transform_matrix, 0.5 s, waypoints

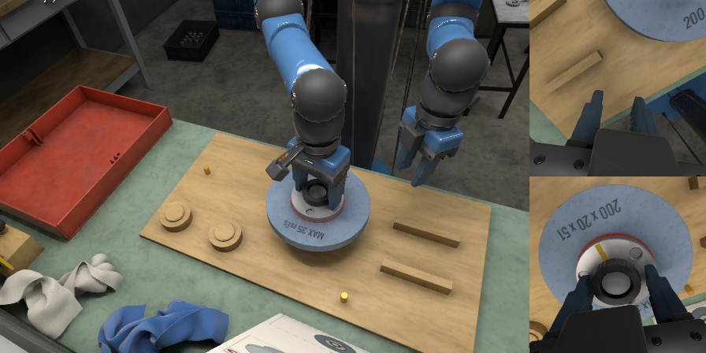R 507 79 969, -1 0 -100, 25 97 0, 65. L 398 226 969, 9 -8 -99, -68 -73 0, 36. Base. Camera 912 224 1526, -55 -35 -76, -43 90 -10
right matrix: -0.967 0.255 -0.005 0.507 0.255 0.967 0.000 0.079 0.005 -0.002 -1.000 0.969; gripper: 0.065
left matrix: 0.729 -0.679 0.086 0.398 -0.674 -0.734 -0.082 0.226 0.119 0.002 -0.993 0.969; gripper: 0.036
base: 0.000 0.000 0.000

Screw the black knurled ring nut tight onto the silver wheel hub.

right matrix: -0.931 -0.366 -0.002 0.507 -0.366 0.931 0.004 0.079 0.000 0.005 -1.000 0.970; gripper: 0.049
